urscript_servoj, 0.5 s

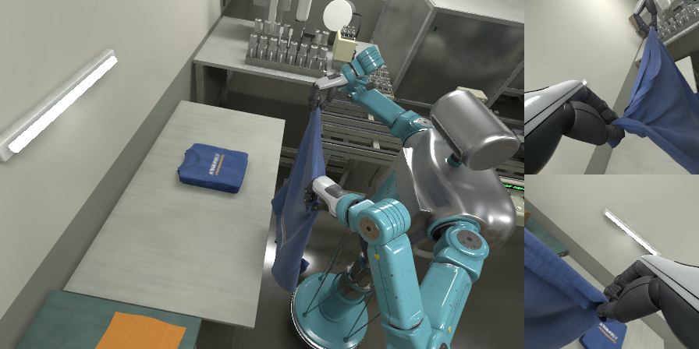R joints 90 45 -39 118 75 -104 54, 422 -188 670, 15 17 -97, 97 16 18, 0, tips 16 35 126, 22 51 126, 6 50 127. L joints 83 60 -36 108 103 -81 1, 421 230 670, 19 -24 -95, -60 74 -31, 0, tips 16 -40 125, 20 -52 125, 6 -48 126. Torso joints 518. Base. Camera 548 682 1219, 1 -69 -73, -98 -15 13
servoj([1.5769, 0.7913, -0.6758, 2.0668, 1.3077, -1.8191, 0.9501]) # right
rq_move(255) # right
set_thumb([0.016, 0.035, 0.126]) # right
set_index([0.022, 0.051, 0.126]) # right
set_middle([0.006, 0.050, 0.127]) # right
servoj([1.4527, 1.0553, -0.6281, 1.8871, 1.7987, -1.4092, 0.0124]) # left
rq_move(255) # left
set_thumb([0.016, -0.040, 0.125]) # left
set_index([0.020, -0.052, 0.125]) # left
set_middle([0.006, -0.048, 0.126]) # left
set_torso([0.518])
set_base([0.000, 0.000, 0.0000])

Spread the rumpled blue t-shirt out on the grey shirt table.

servoj([1.5953, 0.7818, -0.6518, 2.0734, 1.3167, -1.8466, 0.9570]) # right
set_thumb([0.018, 0.070, 0.110]) # right
set_index([0.019, 0.032, 0.116]) # right
set_middle([0.005, 0.037, 0.120]) # right
servoj([1.4584, 1.0456, -0.5877, 1.8977, 1.7955, -1.4393, 0.0320]) # left
set_thumb([0.019, -0.071, 0.110]) # left
set_index([0.019, -0.032, 0.117]) # left
set_middle([0.005, -0.037, 0.119]) # left
set_torso([0.460])
